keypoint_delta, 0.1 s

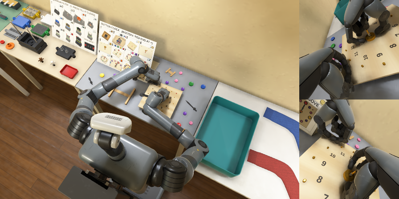R 32 1242 625, 0 100 1, 54 -1 84, 17, tips 16 23 107, 26 69 109, 6 45 63, -14 43 56. L -16 1245 742, 0 100 0, -99 0 16, 0, tips 18 -39 105, 25 -54 106, 6 -44 69, -13 -40 61. Base. Camera 1283, -3 89 45, 100 4 0

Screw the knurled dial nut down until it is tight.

R500500500497501497501501505t500498500i500500500m500500500r500500501 L500503500499499501499499500t499503502i500498502r500500499 B500500500
